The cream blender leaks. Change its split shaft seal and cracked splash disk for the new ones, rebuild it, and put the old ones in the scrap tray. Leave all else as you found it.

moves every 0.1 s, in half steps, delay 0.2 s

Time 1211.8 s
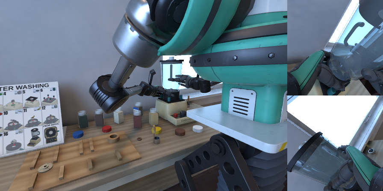C513 R541526465414500550550501586096t515477618i521615620m504613622r487612619l472606601e647500419 L537549466592537514515501401096t514510623i520397625m503398626r487400622l472395601e470522355

Rt503521506i499487504m500499498
Rt502531508i499482505m500496499r500499500l500502499
Ri499480505m500493501r500497501l500501500
Rt502524505m500492501l500498501
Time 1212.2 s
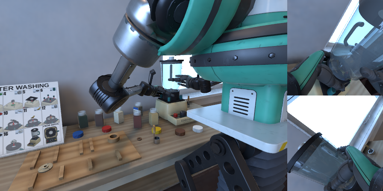C513 R542526465414500550550500586096t515481619i521613621m504612622r487611619l472604602e647500419 L537549466592537514515501401096t514510623i520397625m503398626r487400622l472395601e470522355

Rr500495501
Rt501523505l500499501
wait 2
Rr501497501l500498501 Lt500475504i500514503m501510501r500505501
Lt500498500i500501500m500501500r500501500
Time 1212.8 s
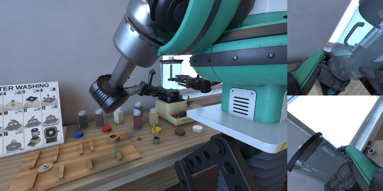C513 R542526465413500550550500587096t515481620i521613620m504612621r487611619l472604602e647500419 L537549466592537514515500401096t514511623i520396625m504398626r487400622l472395601e470522355

Lt500501500i500499500m500499500r500499500l500499499
Rt501523505m500492502r500496501l499500500 Lt500501500i500499500m500499500r500498500l500498499
Lt500501500i500499500m500498500r500498500l500497498
Lt501500500i500501500m500497499r500497500l500497498
Lt501505497i500495497m500492495r500492497l500492494
Rt501522505l501499500 Lt501507496i500491495m500491495r500490496l500492494
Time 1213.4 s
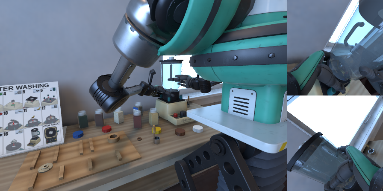C513 R541526465413500550550500587096t515482620i521613620m504612622r487611619l472605602e647500419 L537549466592537514515500401096t514515622i521391623m504395626r487398622l472393600e470522355

Lt501505496i501491494m500494497l500495497
Li501492494r500496498
Lt501500500i501494494l500502502
Lt500498501i500502499l500503503
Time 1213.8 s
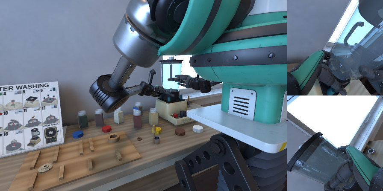C513 R541526465414500550550500586096t515481620i521613620m504612622r487611619l472604602e647500419 L537549466592537513514500401096t515522618i521385620m504387621r487388618l472385594e470522355

Rt500521505m501491502l500501500 Li500504502l500504503
R500496500 Li500505504
R500494500
hold
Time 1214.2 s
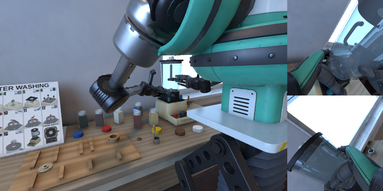C513 R541526465414500550550500586096t515481620i521613620m504612622r487611619l472605601e647500419 L537549466592537514515500401096t515520619i521385619m504387621r487387618l472390598e470522355

R500494500500496500500r500495502l500498501
R502494501500488500500
R503494502500482500500
R503496502500478500500t503521505r501494502l499501500
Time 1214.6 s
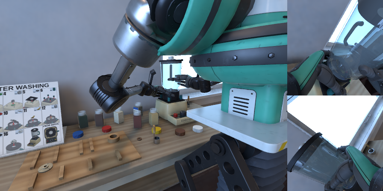C513 R541525465412500547547501588096t513481620i520612620m503612622r487611619l472605602e648499418 L537549466592537514515500401096t515520619i521387620m504387621r487387618l473392600e470522355

R503496502500474500500
R504496505500472500500
R504496505500470500500t503520505l500499501
R503496507502468501500
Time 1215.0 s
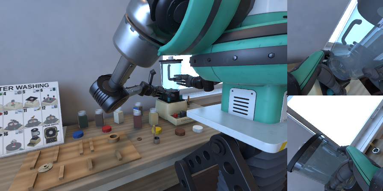C513 R541525465406500534534501594096t514481620i520612620m503612622r487611619l472606601e654495416 L537549466592537514515500401096t515520619i521387620m504387621r487387618l473392600e470522355

R503494507502466501500
R503494507500466500500t502520504r501494502l500498501
R503494507500466500500
R502494508500464500500
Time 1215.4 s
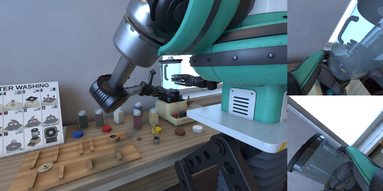C513 R542525466401500511511500599096t514481620i520612621m503611622r487610620l472605602e658492414 L537549466592537514515500401096t515520619i521387620m504387621r487387618l473392600e470522355

R502494508500462500500r501494502l500501500
R500496510500464500500
R500496510499464502500t500519504m501491501r501493502l500499500
R499494509499462502500
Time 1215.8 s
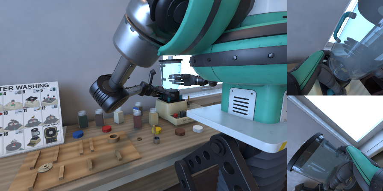C513 R542525467401500485485500599096t515481620i520612620m503612622r487610620l472605602e658490415 L537549466592537514515500401096t515520619i521387620m504387621r487387618l473392600e470522355

R498494506500462500500i501481505l500501500
R497496505500462500500
R495496507500462500500
R495494507500462500500
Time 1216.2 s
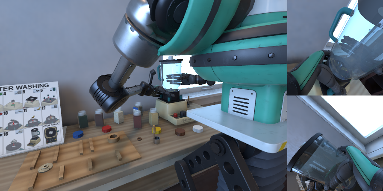C513 R542525468408500461461501592096t514481620i520612620m503611622r487610620l472605602e651485421 L537549466592538514515500401096t515520619i521387620m504387621r487387618l473392600e470522355

R494494505500464500500
R494496505500466500500e441490530
R494496505500468500500
R494496505502470501500t501518504m500491502l500499501
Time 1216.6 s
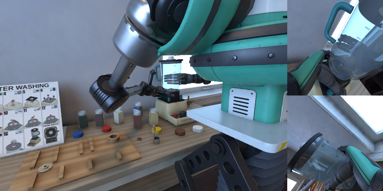C513 R541525469421500438438501579096t514481620i520612620m503611622r487610620l472605602e640483428 L537549466592538514515500401096t515520619i521387620m504387621r487387618l473392600e470522355

R495496504502470501500
R495496504500472500500
R495496504500476500500
R496498502500478500500
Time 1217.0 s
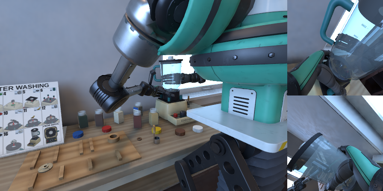C513 R541525469437500423423501563096t514481620i520612620m503611622r487610620l472605602e627485432 L537549466592537514515500401096t515520619i521387620m504387621r487387618l473392600e470522355

R497498501502484501500
R498498499
hold
R501500498500498500500t499517504i502482506
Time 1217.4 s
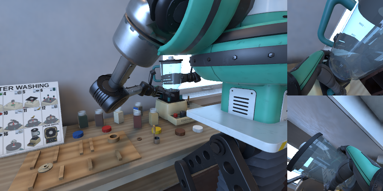C513 R540525470448500415415501552096t515481620i520612620m503611622r487610620l472604602e619488433 L537549466592538514515500401096t515520619i521387620m504387621r487387618l473392600e470522355

hold
hold
R500498500500500500500
Lt500498501i500503501m500502501r501502501l499504503
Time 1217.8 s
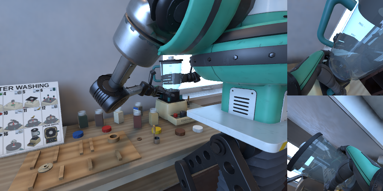C513 R540525470448500414414501552096t515481620i520612621m503611622r487610620l472604602e618488432 L537549466592537514515500401096t515520619i521387620m504387621r487387618l473392600e470522355

Lt500492504i500508504m500508504r501507504l499507504
R501498498 Lt500489505i500511505m500512504r500511504
Lt500489504i500511503m500512502r500512502l499500500
Lt500495501i500498499m500506500r500506500l500496497
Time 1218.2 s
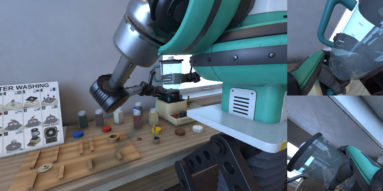C513 R540525470448500414414501552096t515481620i521612621m503611622r487609620l472604602e618488432 L537549466592537514515500401096t515513622i521394624m504394625r488393621l472398603e470522355

Rt499516503m501492501l499499500 Lt500485503i500505501m500503501l500497498
Lt501465504i499515504m501509502r500502501
Lt502448499i499526504m501516501r500504501
Lr500507501
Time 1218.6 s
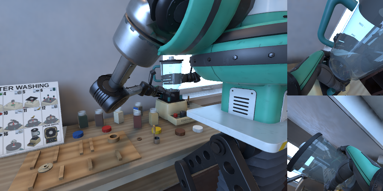C513 R540525470448500414414501552096t515481620i521612621m504611622r487609620l472604603e618488432 L537549466592537514515500401096t515509624i521396624m504397625r488399622l472395601e470522355

Lt502444499i499532504m500522499r500508501
R501500498 Li499531504r500508501
hold
hold
hold
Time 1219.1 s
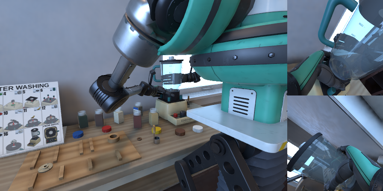C513 R540526470448500414414500552096t515481620i521612621m504611622r488609620l472604603e618488432 L537549466592538513514500401096t515509624i521397625m503398625r487400622l472395601e470522355

R503500499500508500500
R504498498500514500500
R505498496498518499500
R505498496498520499500
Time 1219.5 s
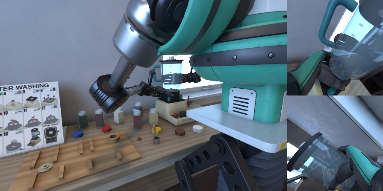C513 R541526470445500417417500555096t515481620i521612621m504611622r488609620l472603603e622487432 L537549466592537513514500401096t515509624i521396625m503398625r487400622l472395601e470522355

R506498495499522497500
R505498493499524497500
R505496493500526500500
R505496493500526500500
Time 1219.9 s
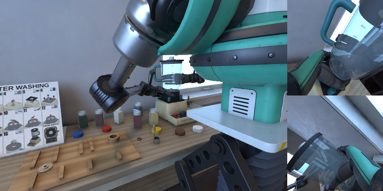C513 R541526469433500426426500567096t515481619i521612621m504611622r488609620l472603603e632484431 L537549466592537513514500401096t515509624i521397625m503398625r487400622l472395601e470522355

R506496492498526499500
R506498492498528499500
R506498492500530500500
R504498491500530500500
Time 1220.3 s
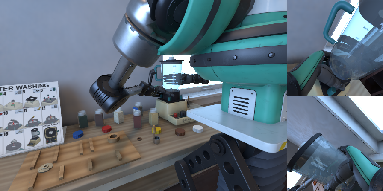C513 R542526469420500439439500580096t514481619i521612621m504611622r488609620l472604603e642483427 L537549466592537513514501401096t515509624i521397625m503398625r487400622l472395601e470522355

R504498491500530500500
R502498489500532500500
R502498489500534500500t500516504i501482505m500491502r500492502
R502496489498534499500
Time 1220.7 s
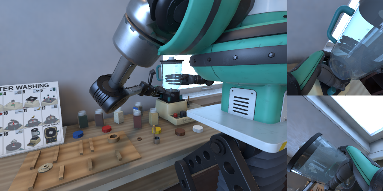C513 R542526468409500458458500591096t515481620i521612621m504611622r488609620l472603603e651485421 L537549466592537513514500401096t515509624i521397625m503398625r487400622l472395601e470522355

R501496488497532501500
R501496488499532502500
R501496488499534502500
R499498487500534500500e511518484
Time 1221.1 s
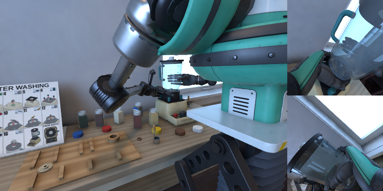C513 R543526467402500480480500598096t514480619i521611621m504611622r487609620l471603603e658490415 L537549466592537513514501401096t515509624i521397625m503398625r487400622l472395601e470522355

R499498487500534500500
R498498489500534500500
R496498488499536502500 Lt502445499r501508501
R495498487499536502500t502516504i501483505l499500500
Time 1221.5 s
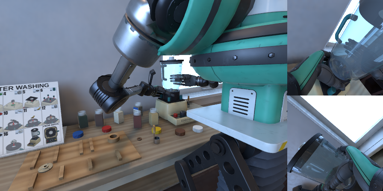C513 R543526466400500503503500600096t514481620i521611621m504611622r487609620l471603603e659493412 L537549466592537513514501401096t515509624i521397625m503398625r487400622l472395601e470522355

R495498487498536499500
R494498488498534499500
R494498488499534502500
R494498488499532502500
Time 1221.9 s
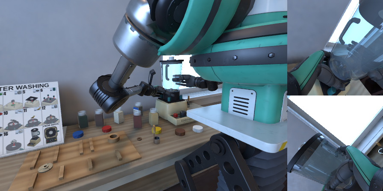C513 R543526465404500528528500596096t514481620i521611621m504611622r487609620l471603603e656497413 L537549466592537513514501401096t515509624i521397625m503398625r488400622l472395601e470522355

R492498490499532502500
R492498490499532502500t503516504i500483505l499499501
R492498490499532502500
R491498492499532502500
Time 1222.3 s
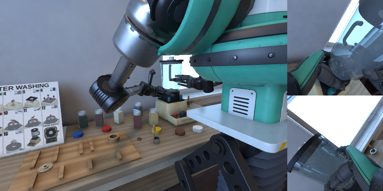C513 R542526464414500551551500586096t514481620i521612621m504611622r487610620l471603603e650503415 L537549466592537513514500401096t515509624i521397625m503398625r488400622l472395601e470522355

R491498492497530501500
R492498490497530501500l500498501
R493500493499528502500
R493500493499526502500e448524508
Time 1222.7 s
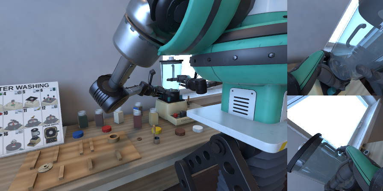C513 R542526464426501568568500574096t514481620i521612621m504611622r487610620l470603603e641510417 L537549466592537513514500401096t515509624i521397625m503398625r488401622l472395601e470522355

R492498494499526502500m499491501l501500500e448516513
R490496493499524502500e447510514
R490498493499524502500e448506513
R492498494499522502500i499482505l501497501e452504510
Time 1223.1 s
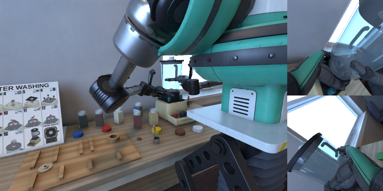C513 R541526463437500578578500563096t515481620i521612621m503611622r487610620l471603603e632513418 L537549466592537513514500401096t515509624i521397625m503398625r488401622l472395601e470522355

R492498497499520502500e454504510
R492498497499518502500r500491503l500499501e461504507
Rl500502499e472502505
hold
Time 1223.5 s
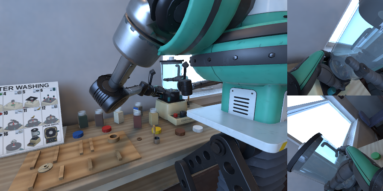C513 R541526463449500586586500551096t515481620i521612621m503611622r487610620l471603603e623514420 L537549466592537513514500401096t515509624i521397625m503398625r488401622l472395601e470522355

Rr501490503l500499501
Rl501501499
hold
L500500500
Lt502446499i500529504r500508501
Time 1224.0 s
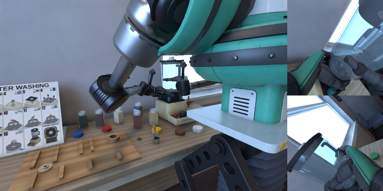C513 R541526463450500587587500550096t515481620i521612621m503611622r487610621l472604602e622514421 L537549466592538513514500401096t515509624i521397625m503398625r487401622l472395601e470522355

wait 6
Lt500462503i500520504m501515501r500506501
Lt500489502i500506501m500504500r500502500
Rm501490502r500489503l500501500 Lt500501500i500499500m500499500r500499500l500499500
Lt500501500m500499500r500498500l500498499
Lt500501500i500499500m500498500r500498500l500498498
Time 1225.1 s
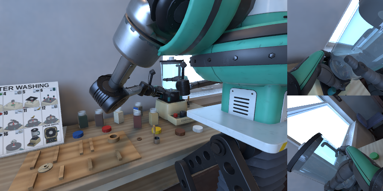C513 R541526463450501587587500550096t515481620i521612621m503611622r487610621l472605601e622514421 L536549466592537513514500401096t515511623i521396624m503397625r487400622l472394601e470522355

Rt501516503l500498501 Li500499500m500498500r500497500l500498498
Lt500503498i500497498m500494498r500492499l500494496
Lt500507495i500491494m500491496r500489496l499489491
Rr501489503l500501499 Li500490494m501493497r500491496l499491493
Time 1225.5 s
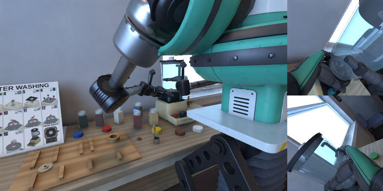C513 R541526463451501587587500549096t515482620i521612621m504611622r487610621l472604602e622514421 L536549466592537514515500401096t516514622i521392623m503394625r487395622l473393600e470522355

L498498499t502503498i500496496l499496497
Lt499500500i500501500l499500500
Li500503502l500502502
Lt501500501i500502502l500503503
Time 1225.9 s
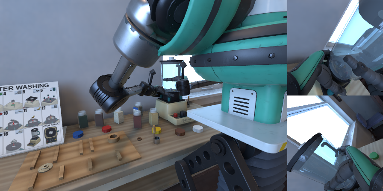C513 R541526463451501587587500549096t515482620i521612621m504611622r487610621l472605601e622514421 L537549466592538514515500401096t516520618i521384618m504387622r487386618l472385594e470522355

Lt500500501
Lt500499500
R497496498
hold
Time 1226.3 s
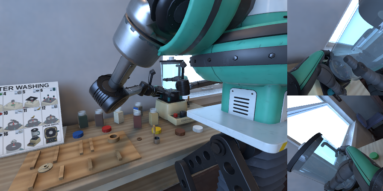C513 R541526463451501587587500549096t515482620i521612621m504611622r487610621l472605601e622514421 L536549466592538514515500401096t515519619i521387620m504387622r487386618l472389597e470522355

R497494498
R498494499
R500494500501492503500
R502496501501484503500
R504496501502478501500
R506498502500476500500
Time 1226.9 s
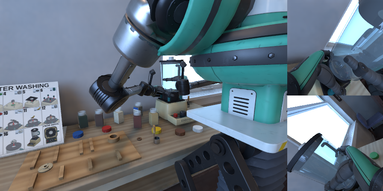C513 R540526463448500585585500552096t514482620i520612621m503611622r487610621l472605601e624513421 L536549466592537514515500401096t515519619i521387620m504387622r487386618l472389597e470522355

R506498502500476500500
R505496503499474502500
R505496503499472502500
R507496505500470500500
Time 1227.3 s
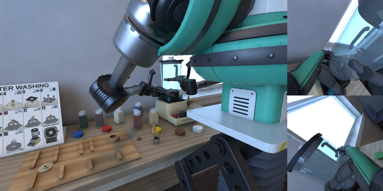C513 R541526463435500576576500565096t514482620i520612621m503611623r487609621l472605601e633509421 L536549466592537514515500401096t515519619i521387620m504387622r487386618l472389597e470522355

R505496503500468500500
R505496506500468500500
R507498505499468502500
R507498505499466502500
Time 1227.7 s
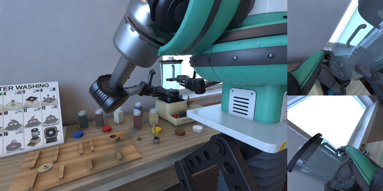C513 R541526464420500560560500580096t514482620i520612621m503611623r487609621l472605601e644503420 L536549466592537514515500401096t515519619i521387620m504387622r487386618l472389597e470522355

R505496506500464500500
R505496506500464500500
R504496508500464500500
R504496508499464502500
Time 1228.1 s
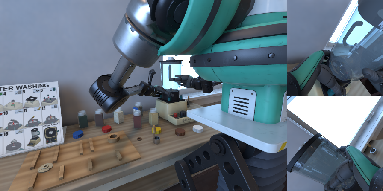C513 R542526465408500539539500592096t514482620i520612621m503611623r487609621l472605601e653496417 L536549466592537514515500401096t515519619i521387620m504387622r487386618l472389597e470522355

R504496508499462502500
R504494508500462500500
R503494509500462500500
R502494511500464500500
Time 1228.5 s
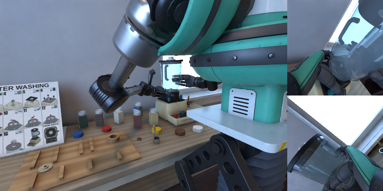C513 R542526466401499514514500599096t514482620i520612621m503611623r487609621l472605601e658492414 L536549466592537514515500401096t515519619i521387620m504387622r487386618l472389597e470522355

R500496510500464500500
R500496510500464500500e490482515
R498496511500462500500
R498496511500462500500
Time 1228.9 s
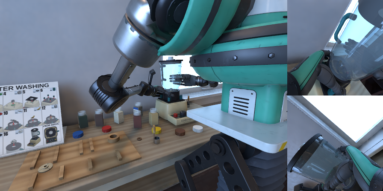C513 R543526467401500488488500599096t515482620i520611621m503611623r487609621l472605601e658489415 L536549466592537514515500401096t515519619i521387620m504387622r487386618l472389597e470522355

R497496508498464499500
R497496508497464501500
R495496507497464501500
R495498507500466500500
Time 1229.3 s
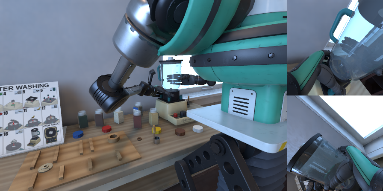C513 R542526468407500463463500593096t515482620i520611621m503611623r487609621l472605601e652485421 L536549466592538514515500401096t515519619i521387620m504387622r487386618l472389597e470522355

R497498505500466500500t500516503i501481505r502489503l500501500
R497496505500468500500
R495496504498468499500
R493496503499470497500m500490502r501488503l500498501
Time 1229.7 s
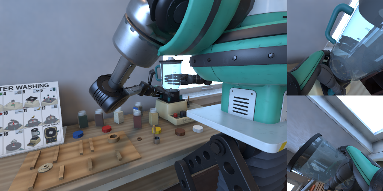C513 R542526469419500441441500581096t515482620i520611621m503611623r487609621l472606601e642483427 L536549466592538514515500401096t515519619i521387620m504387622r487386618l472389597e470522355

R493496503501472498500
R495496504500474500500
R496498502500476500500
R496498502500476500500i500482505l500501499
